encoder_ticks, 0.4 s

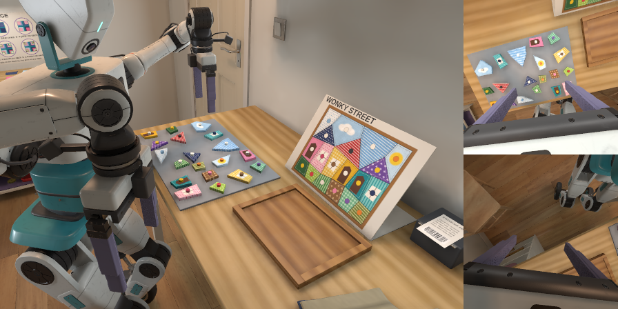R joints -10 118 27 113 -59 92 -147, 355 -364 1039, 0 0 -100, 0 100 0, 128. L joints 117 66 -84 122 -64 109 -89, 331 280 1045, 0 0 -100, 50 -87 0, 128. Torso joints 304. Base. Camera 569 -714 1451, -12 85 -52, 99 15 0
1929,3388,2359,3333,1377,3100,375,128,3379,2797,1091,3432,1323,3292,1035,128,304,0,0,2048

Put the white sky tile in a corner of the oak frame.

1929,3388,2359,3333,1376,3099,375,128,3379,2799,1091,3433,1324,3294,1035,128,304,0,0,2199
